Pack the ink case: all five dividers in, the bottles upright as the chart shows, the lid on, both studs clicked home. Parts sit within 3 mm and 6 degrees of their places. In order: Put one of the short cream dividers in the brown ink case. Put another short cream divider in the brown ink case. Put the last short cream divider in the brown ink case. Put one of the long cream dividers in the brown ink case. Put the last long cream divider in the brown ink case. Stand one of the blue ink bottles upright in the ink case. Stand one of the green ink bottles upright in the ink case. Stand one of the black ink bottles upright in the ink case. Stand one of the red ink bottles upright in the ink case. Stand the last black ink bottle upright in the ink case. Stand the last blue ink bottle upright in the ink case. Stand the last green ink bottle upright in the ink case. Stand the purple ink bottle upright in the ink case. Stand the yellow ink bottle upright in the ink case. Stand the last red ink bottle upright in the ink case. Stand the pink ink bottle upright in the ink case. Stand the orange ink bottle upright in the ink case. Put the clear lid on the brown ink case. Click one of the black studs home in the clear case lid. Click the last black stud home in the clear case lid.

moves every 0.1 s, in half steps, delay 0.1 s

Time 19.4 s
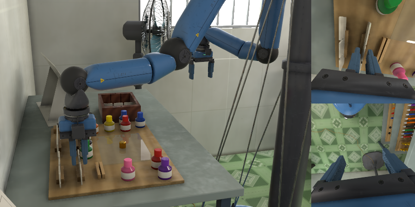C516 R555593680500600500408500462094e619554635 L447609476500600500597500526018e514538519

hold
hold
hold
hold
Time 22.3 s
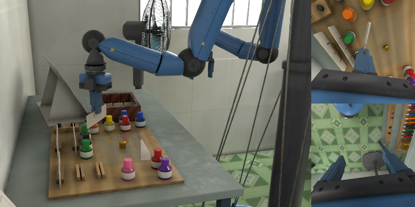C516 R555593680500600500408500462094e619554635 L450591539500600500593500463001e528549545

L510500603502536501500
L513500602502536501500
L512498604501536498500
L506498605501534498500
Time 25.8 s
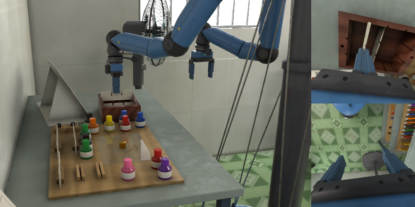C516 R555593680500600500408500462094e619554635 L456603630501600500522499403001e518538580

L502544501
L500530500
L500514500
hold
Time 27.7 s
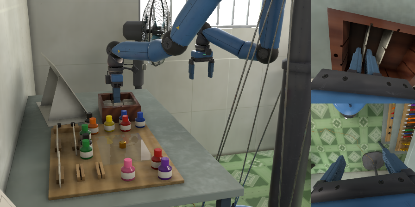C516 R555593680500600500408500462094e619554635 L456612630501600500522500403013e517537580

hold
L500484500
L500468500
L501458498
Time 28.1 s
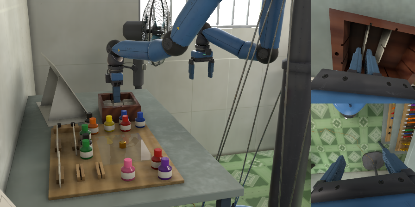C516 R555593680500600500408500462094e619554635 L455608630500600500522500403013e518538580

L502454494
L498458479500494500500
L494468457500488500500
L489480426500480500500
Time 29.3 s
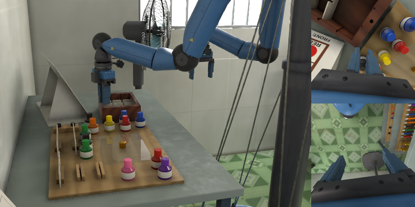C516 R555593680500600500408500462094e619554635 L448598578501600501567500426018e525547556

L480498390499466502500
L482500391500464500500
L483500392498464499500
L488500393498464499500
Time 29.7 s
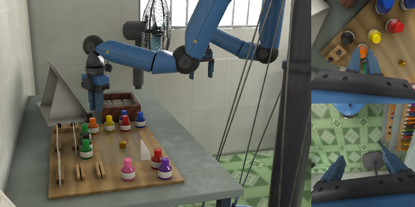C516 R555593680500600500408500462094e619554635 L445598553500600501584500447018e524547549

L490500393499466502500
L489500394499466502500
L488502393498464499500
L484504391498466499500
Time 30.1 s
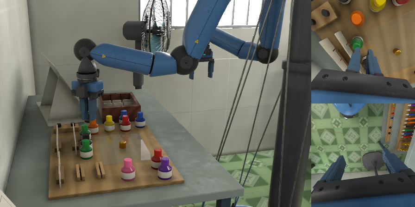C516 R555593680500600500408500462094e619554635 L443599530501600501596500471018e521546541

L483504390499466502500
L483500392499466502500
L485496396498468499500
L482494397498470499500
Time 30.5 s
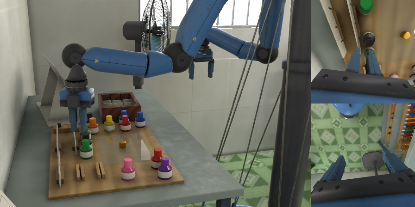C516 R555593680500600500408500462094e619554635 L439599506501600501600499496018e515542532

L481498396499470502500
L482498397499472502500
L486498399499474502500
L486500412500478500500
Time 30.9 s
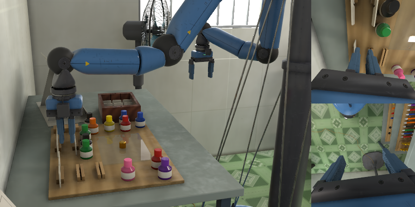C516 R555593680500600500408500462094e619554635 L436599483500600501598500518018e506533520

L490506431500484500500
L493512458497492500500
L497516483
L498510496
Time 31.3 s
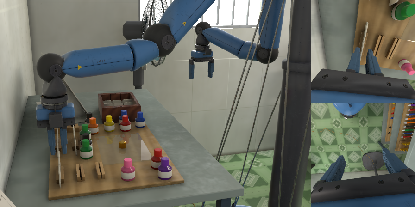C516 R555593680500600500408500462094e619554635 L434601473500600500597500526018e501527514

L500504500
hold
hold
hold
hold
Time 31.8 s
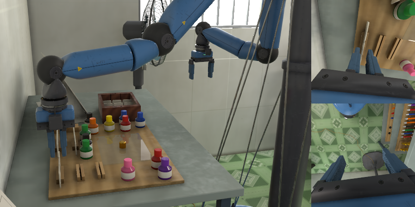C516 R555593680500600500408500462094e619554635 L434602473500600500597500525018e501527514

L499500502
hold
hold
hold
L501516498
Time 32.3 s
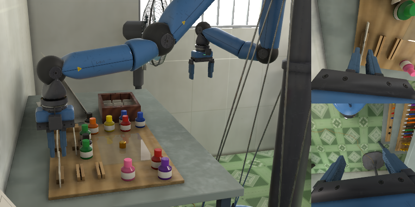C516 R555593680500600500408500462094e619554635 L434602473500600500597500525018e501526514

L503530500
L502534501
L500528500
L500516500
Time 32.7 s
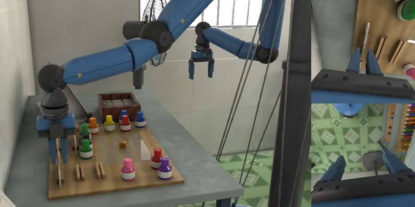C516 R555593680500600500408500462094e619554635 L434609473500600500597500525018e499524513

hold
hold
L500500500500498500481
hold
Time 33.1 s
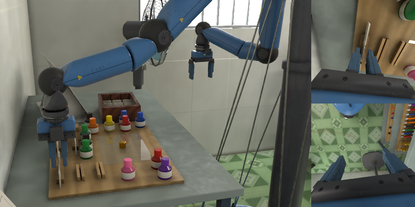C516 R555593680500600500408500462094e619554635 L434610473500600500597500526018e499524512

hold
hold
hold
hold
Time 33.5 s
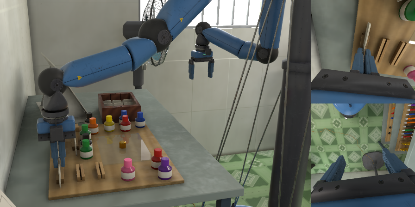C516 R555593680500600500408500462094e619554635 L434610473500600500597500526002e499524512

L503496500
L503486500
L500470500
L500450500
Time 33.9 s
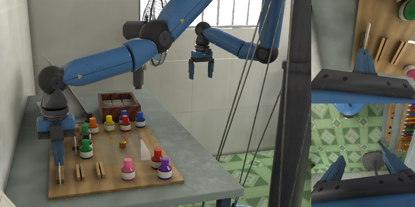C516 R555593680500600500408500462094e619554635 L434607473500600500597500526001e500525513

L501436498
L501442498
L501458498
L500478500
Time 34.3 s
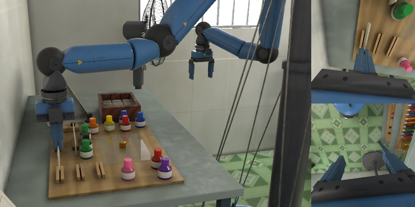C516 R555593680500600500408500462094e619554635 L434595472500600500597500526001e503528514

hold
hold
hold
L502492521500508500500
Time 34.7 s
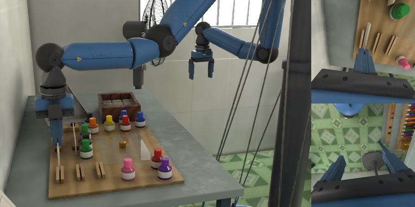C516 R555593680500600500408500462094e619554635 L434594473500600500597500526001e503528514

L506486546500514500500
L515488572500522500500
L520492593500528500500
L522496604500532500500
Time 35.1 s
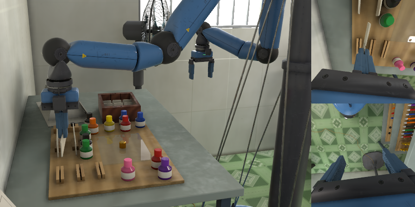C516 R555593680500600500408500462094e619554635 L437592487500600500599500511001e509536523

L522498607501534498500
L525500606503536500500
L525502606503536500500
L523504602501536498500
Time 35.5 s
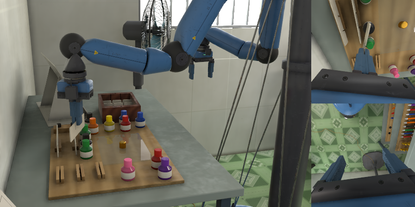C516 R555593680500600500408500462094e619554635 L442591510500600500599500484001e518544535

L523502599501538498500
L521500598500538500500
L521500598500536500500
L523502595501536498500
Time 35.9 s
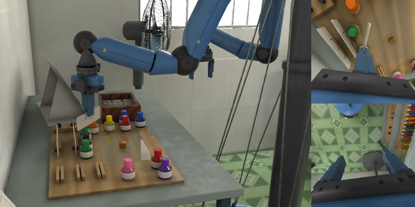C516 R555593680500600500408500462094e619554635 L446592532500600499590500457001e524547543

L524502593503536500500
L520502593503536500500
L517500593500536500500
L516496595500536500500
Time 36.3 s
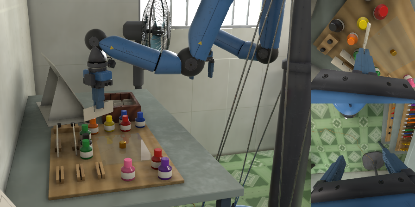C516 R555593680500600500408500462094e619554635 L450592553500600500575500434001e529549549

L518494599501536498500
L523494599501536498500
L524496601502536501500
L521500601502536501500
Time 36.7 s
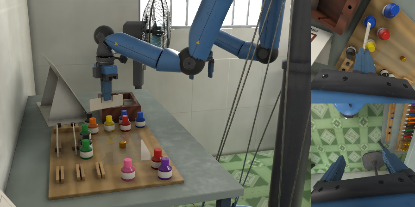C516 R555593680500600500408500462094e619554635 L454591576500600500554500416001e530549555

L516502602503536500500
L514502601501532498500
L516502595500530500500
L519504580502524501500
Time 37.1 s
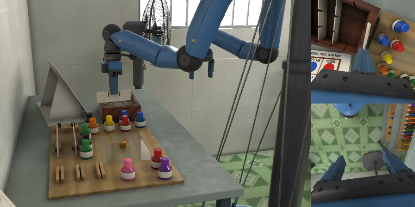C516 R555593680500600500408500462094e619554635 L458592598500600499530499405001e528548562

L521508564503518500500
L514514539
L507518517500502500500
L502512504
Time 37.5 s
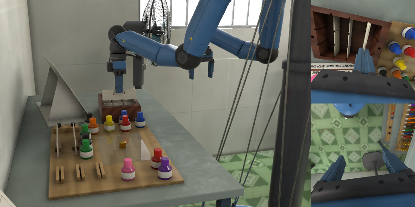C516 R555593680500600500408500462094e619554635 L461594608500600500523500403001e529547565

L500504500
hold
hold
L499502502500502500500
L499506502
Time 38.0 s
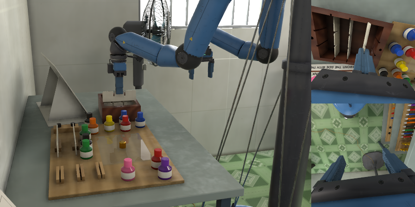C516 R555593680500600500408500462094e619554635 L461595608500600500523500403001e529547565

L499510502
L499514502
L499510502
hold
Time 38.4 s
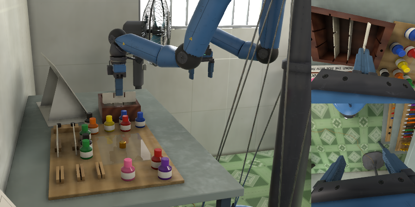C516 R555593680500600500408500462094e619554635 L461597608500600500522500402001e529547565

hold
hold
L500518500
L500538500
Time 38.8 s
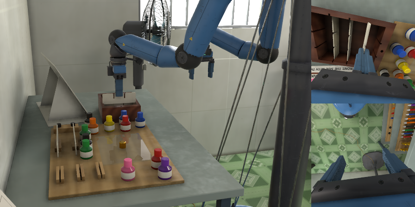C516 R555593680500600500408500462094e619554635 L461598608501600500522500402001e529547565

L500550500
L502550501
L502544501
L500534500
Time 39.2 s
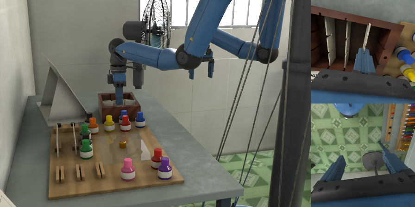C516 R555593680500600500408500462094e619554635 L461609608501600500522500402001e529547565

L499518502
hold
hold
hold
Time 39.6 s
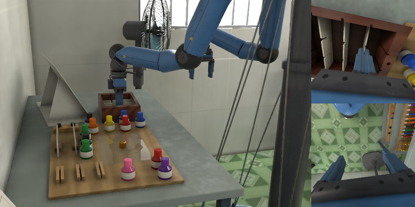C516 R555593680500600500408500462094e619554635 L461612608500600500522500402001e529547565

L500504500500500500515
L500504500500500500512
hold
hold
hold
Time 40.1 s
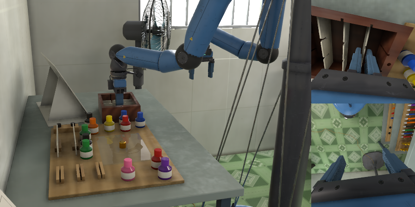C516 R555593680500600500408500462094e619554635 L461612608501600500522500402014e529547565

hold
hold
hold
hold
L498482499
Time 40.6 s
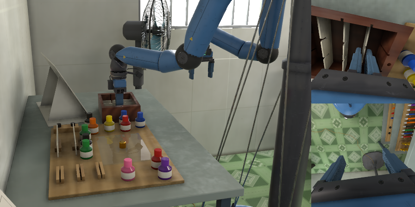C516 R555593680500600500408500462094e619554635 L461612608500600500522500402013e529547565

L498464499
L498454499
L499450494500502500500
L491454479500510500500
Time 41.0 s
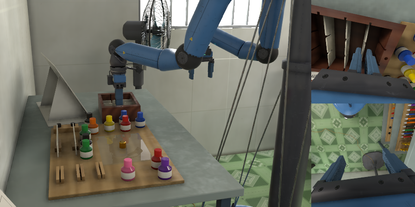C516 R555593680500600500408500462094e619554635 L460604608500600500522500402013e529547565

L480466459500520500500
L471482438500530500500
L466494424500536500505
L464498423500538500500
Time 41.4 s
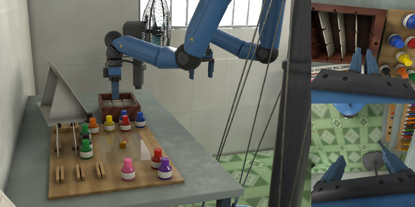C516 R555593680500600500408500462094e619554635 L455598598500600500504500400013e528547561

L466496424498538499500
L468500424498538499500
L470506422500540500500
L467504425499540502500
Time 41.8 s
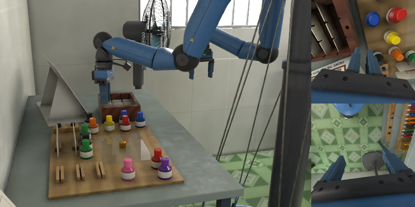C516 R555593680500600500408500462094e619554635 L448598581501600500475501403018e525547556

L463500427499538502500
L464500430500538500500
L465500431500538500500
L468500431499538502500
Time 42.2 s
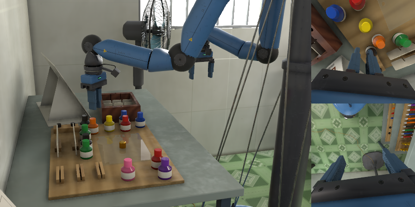C516 R555593680500600500408500462094e619554635 L440599566501600501448501415018e519545552

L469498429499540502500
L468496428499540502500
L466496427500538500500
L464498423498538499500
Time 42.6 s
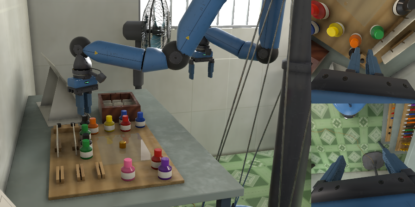C516 R555593680500600500408500462094e619554635 L433598550500600500425500434018e513542547

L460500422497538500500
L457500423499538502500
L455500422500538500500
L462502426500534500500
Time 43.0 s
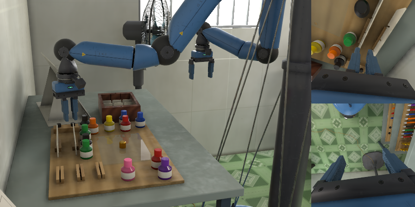C516 R555593680500600500408500462094e619554635 L425599533501600500409501459018e503535540

L469506436499526502500
L483514458499516502500
L495518479
L499512494
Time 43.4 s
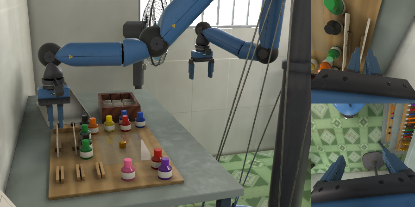C516 R555593680500600500408500462094e619554635 L419601522501600500403501475018e497530535

hold
hold
hold
L501516498
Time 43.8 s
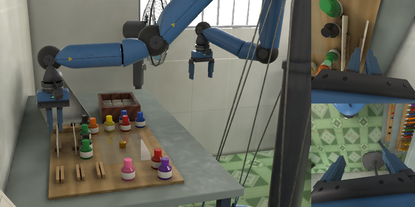C516 R555593680500600500408500462094e619554635 L419602521500600500403500474018e497530535

L502532497
L505534496
L504528498
L501516498
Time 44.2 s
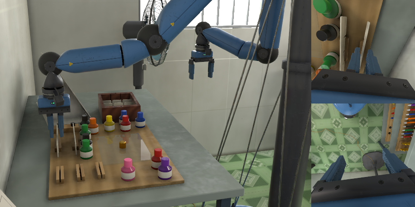C516 R555593680500600500408500462094e619554635 L420608521500600500403500474018e496529534

L500504500
hold
L502500501500500500481
hold
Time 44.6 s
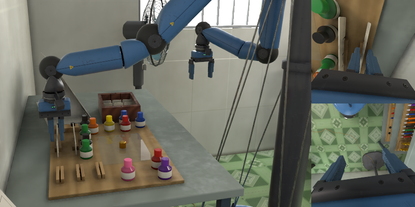C516 R555593680500600500408500462094e619554635 L420610521500600500403500474018e496529534

hold
hold
hold
hold
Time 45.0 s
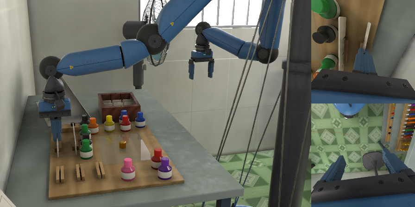C516 R555593680500600500408500462094e619554635 L420610521500600500403500474001e496529534

L500496500
L501484498
L501470498
L503454500
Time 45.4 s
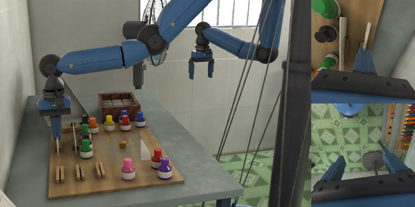C516 R555593680500600500408500462094e619554635 L420607521500600499403500474001e497530535

L504442501
L503446500
L500458500
L500478500
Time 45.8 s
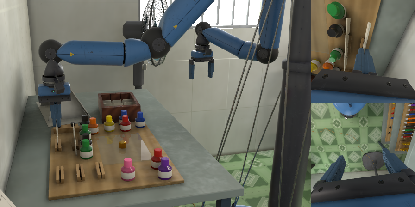C516 R555593680500600500408500462094e619554635 L420595521500600499403500474001e499532535

hold
hold
L514492515
L532484535
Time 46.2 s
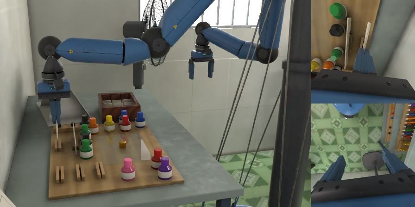C516 R555593680500600500408500462094e619554635 L421594522500600500403500474001e501533536

L553486557
L566488576
L570494584
L566498586501502498500
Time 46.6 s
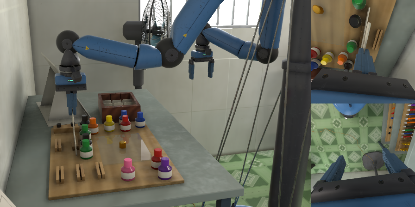C516 R555593680500600500408500462094e619554635 L434591537500600499403499474001e514543543

L565498585
L563498584
L558498588501502498500
L553498591
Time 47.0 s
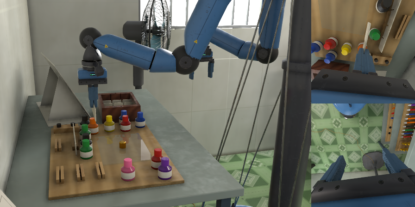C516 R555593680500600500408500462094e619554635 L448591556500600499403500476001e526548549

L549500596
L544502600
L540504599500502500500
L539504601
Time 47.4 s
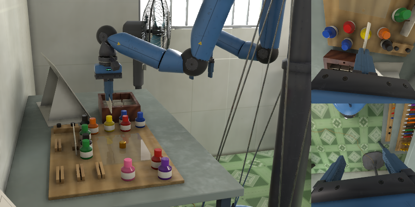C516 R555593680500600500408500462094e619554635 L458591577500600499403500477001e533550554

L531502605
L522500611503502500500
L516500612
L514502605
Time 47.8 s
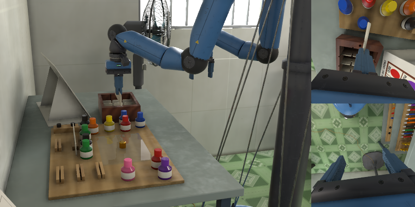C516 R555593680500600500408500462094e619554635 L464591601500600499403500478001e532549561

L512504590
L509506570
L504512542
L502516518
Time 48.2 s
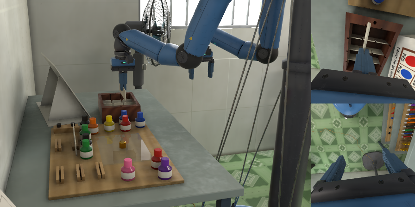C516 R555593680500600500408500462094e619554635 L466593617500600499403500478001e529547568

L501512506
hold
hold
hold
L498502499
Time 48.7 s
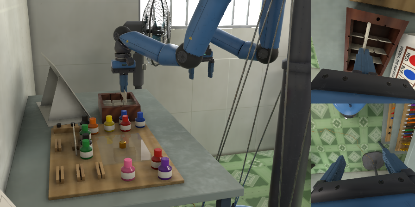C516 R555593680500600500408500462094e619554635 L466595617500600500403500478001e529547568

L498508499
L498512499
L500514497
L500510497
